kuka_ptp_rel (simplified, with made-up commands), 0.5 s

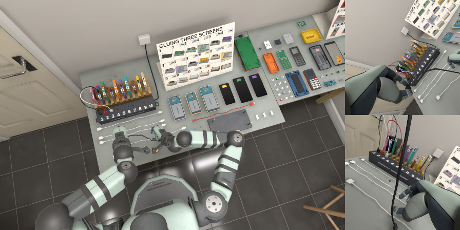R joints 71 45 105 128 65 42 -16, 449 -64 75, 0 42 -91, 100 0 0, 13, tips 12 22 104, 13 58 105, 6 37 63, -8 34 55. L joints 157 10 62 116 63 -18 8, 433 55 301, 0 14 -99, -100 0 0, 4, tips 13 -27 105, 14 -51 106, 6 -38 52, -9 -37 46. Torso joints 696. Base. Camera 226 -77 1253, 25 -10 -96, -28 -96 2

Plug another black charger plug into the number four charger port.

R: PTP_REL {A1 1.00, A2 1.51, A3 -0.15, A4 0.15, A5 4.59, A6 -0.58, A7 -3.22}
R: GRIP(13.2)
L: PTP_REL {A1 -0.13, A2 -0.07, A3 -0.04, A4 0.01, A5 -0.05, A6 0.14, A7 0.08}
L: GRIP(0.0)
L: SET_thumb({thumb_x -2.5, thumb_y 1.2, thumb_z -0.1})
SET_torso({t1 1.3})
